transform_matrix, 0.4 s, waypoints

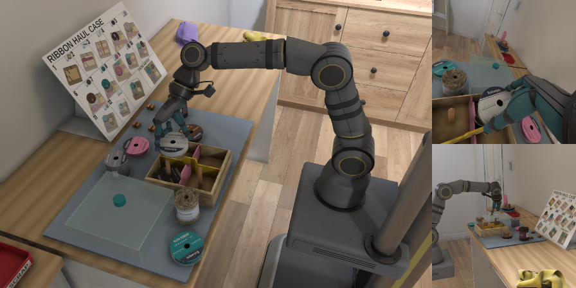R 501 165 138, -22 19 -96, 70 71 -1, 50, tips 13 -4 105, 13 81 106, 5 37 53. Base. Camera 180 770 749, 24 -70 -67, -95 -32 0
matrix: -0.680 0.700 -0.217 0.501 0.673 0.714 0.193 0.165 0.290 -0.014 -0.957 0.138; gripper: 0.050; thumb: 0.013 -0.004 0.105; index: 0.013 0.081 0.106; middle: 0.005 0.037 0.053
base: 0.000 0.000 0.000

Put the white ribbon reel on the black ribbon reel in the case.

matrix: -0.690 0.692 -0.213 0.512 0.664 0.722 0.195 0.187 0.289 -0.007 -0.957 0.124; gripper: 0.035; thumb: 0.015 0.011 0.107; index: 0.014 0.065 0.108
